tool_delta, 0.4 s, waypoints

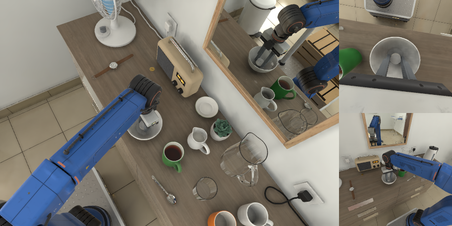R -11 913 373, 0 100 0, -55 0 84, 37. Camera 952, 9 90 43, 99 -10 0

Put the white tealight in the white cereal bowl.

R500500516500500500498
